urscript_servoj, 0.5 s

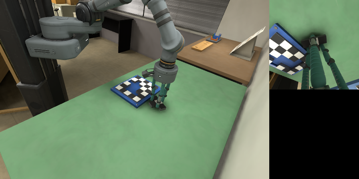R joints -17 47 55 87 -11 44 -98, 580 -165 26, 0 0 -100, 83 -56 0, 46. Torso joints 830. Base. Camera 441 -696 478, 3 80 -60, 99 4 9
servoj([-0.3044, 0.8282, 0.9572, 1.5213, -0.1903, 0.7689, -1.7130])
rq_move(164)
set_torso([0.830])
set_base([0.000, 0.000, 0.0000])

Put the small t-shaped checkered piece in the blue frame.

servoj([-0.3162, 0.8390, 0.9118, 1.5475, -0.1968, 0.7903, -1.6870])
rq_move(176)
set_base([0.000, 0.000, 0.0001])
